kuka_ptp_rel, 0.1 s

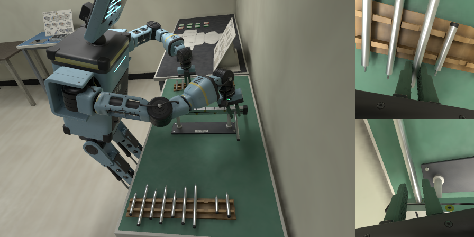R joints 90 6 -63 54 51 -88 -49, 658 -75 126, 26 0 -96, -96 0 -26, 24. L joints 101 72 -105 117 78 -72 -37, 389 366 45, 1 0 -100, 99 11 1, 10. Torso joints 479. Base. Camera 581 -953 808, -17 77 -61, 98 12 -12

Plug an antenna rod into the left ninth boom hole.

R: PTP_REL {A1 -0.02, A2 2.04, A3 0.77, A4 3.52, A5 0.83, A6 -2.07, A7 0.74}
L: PTP_REL {A1 0.54, A2 -2.93, A3 1.49, A4 0.42, A5 0.93, A6 -1.84, A7 7.39}
L: GRIP(0.5)
